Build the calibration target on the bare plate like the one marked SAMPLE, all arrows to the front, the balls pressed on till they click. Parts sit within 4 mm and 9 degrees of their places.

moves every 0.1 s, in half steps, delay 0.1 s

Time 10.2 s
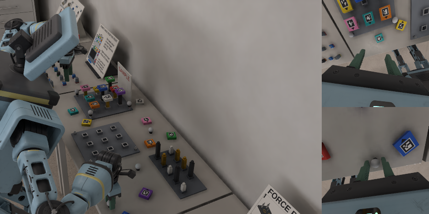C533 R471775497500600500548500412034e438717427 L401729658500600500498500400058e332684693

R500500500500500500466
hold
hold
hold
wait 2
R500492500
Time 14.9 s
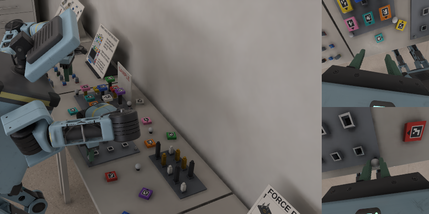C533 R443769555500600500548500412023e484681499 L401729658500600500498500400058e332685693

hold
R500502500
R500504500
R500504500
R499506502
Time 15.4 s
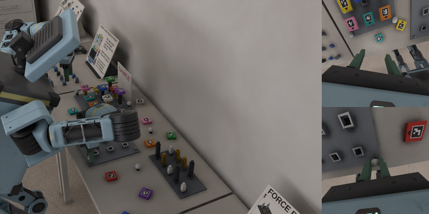C533 R443770555500600500548500412023e485681499 L401729658500600500498500400058e332685693

hold
R500500500
hold
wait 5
Re503510500
Re504516495
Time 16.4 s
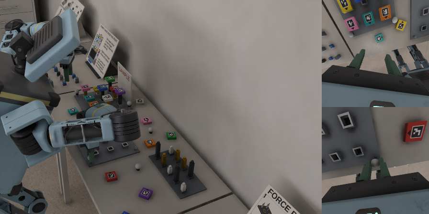C533 R443770555500600500548500412023e485681499 L401729658500600500498500400058e332685693

R499498502499500502500e505522494
Re504516495
R500500500500500500500e500492503
hold
L500500500
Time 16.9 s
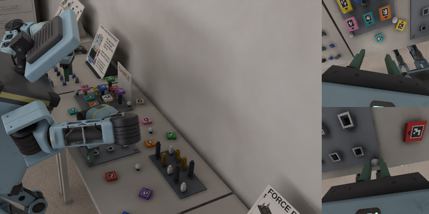C533 R443770555500600500548500412023e485684498 L401728658501600500498500400058e332685693

hold
hold
hold
R500500500500500500514
hold
hold
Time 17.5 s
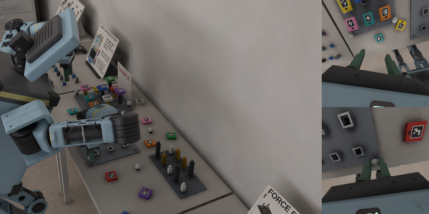C533 R443770555500600500548500412030e485683499 L401729658500600500498500400058e332684693

hold
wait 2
R499494502
R499488502
R501478498
R502468497
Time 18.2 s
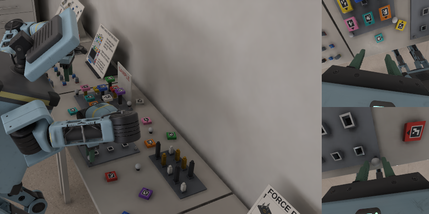C533 R443768555500600500548500412037e485682499 L401729658500600500498500400058e332684693

R505458496
R509452494
R512456494
R512466494e494486475
R510476497e496494482
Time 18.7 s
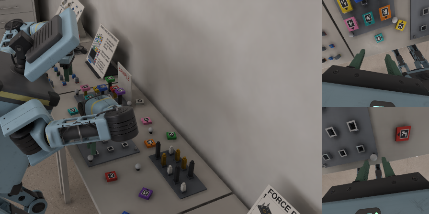C533 R445756554500600500548500412037e482675493 L401729658500600500498500400058e332684693

R507486498
hold
R500498500
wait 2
R501500498
R504500498500502497500
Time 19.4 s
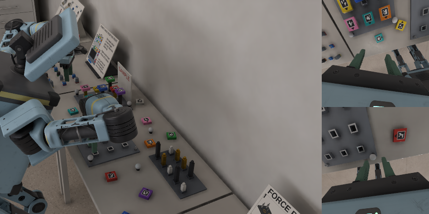C533 R446754553500600500548500412037e482673490 L401729658500600500498500400058e332684693

R508498496
R515496494500504497500
R523496490498506496500
R528496486498508493500e492484481
R535494484498508493500e488480476
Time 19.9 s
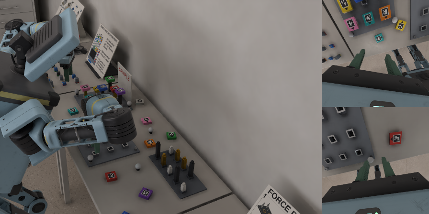C533 R450753551503600499544498410037e481673487 L401729658500600500498500400058e332684693

R540490480498510493500e487482470
R545486474497512490500e487482468
R550486470497512490500e485480464
R550486467497514490500e480482460
R552484464497516490500e477484458
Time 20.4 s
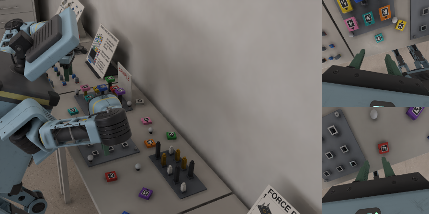C533 R464749544511599496533492406037e476667477 L401729658500600500498500400058e332684693

R554480458497518490500e474484451
R555478454500518490500e471484448
R553480450500518490500e470490447
R551480446500520493500e468494446
R549480444502522494500e467498445
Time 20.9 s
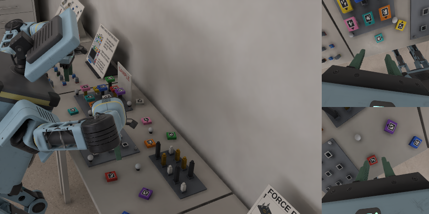C533 R477745532518598493517490402037e470664465 L401729658500600500498500400058e332685693

R546480442502522494500e465504444
R540484440504520495500e462512444
R536486442505520496500e462518444
R531490443506520499500e464524448
R525498446507518500500e466530449
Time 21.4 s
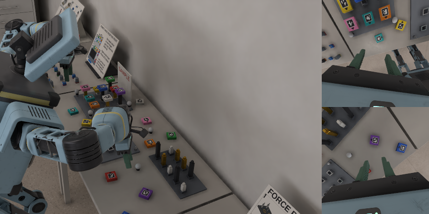C533 R488740516520598494497494400037e460667449 L401729658500600500498500400058e332685693

R522502451509516502500e468536453
R516506455509514504500e471542458
R514512461509514504500e476548462
R511518468511512506500e480552470
R507524478510508507500e485556476
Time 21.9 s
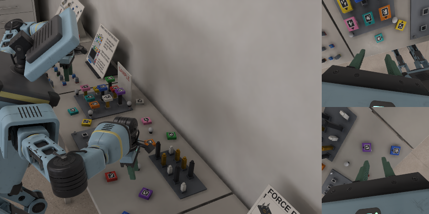C533 R493742504516599501482503402037e451678436 L401728658500600500498500400058e332684693

R505526486511504508500e490560483
R504526495511502508500e494560485
R502530504511500508500e501560496
R502532514508496509500
R502532524508492509500e516562509
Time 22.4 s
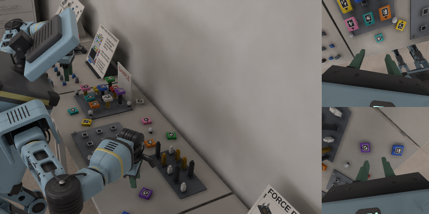C533 R495749502508599511479512403037e449695431 L401728658500600500498500400058e332684693

R500530530508490509500e518550513
R500524537510488507500e522548521
R499522544507486508500e527548528
R500520550505484506500e530542533
R497518553504482505500e534536535
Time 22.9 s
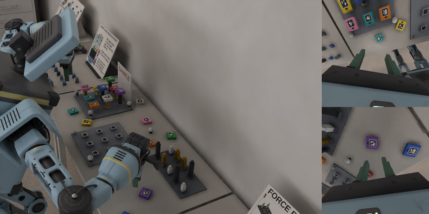C533 R495757512498598519489518402037e455710436 L401728658500600500498500400058e332684693

R497512553503480502500e536528539
R497508553502478501500e536522542
R499504554500478500500e536514545
R497502553497480500500e536508545
R497500550496480499500e536504545
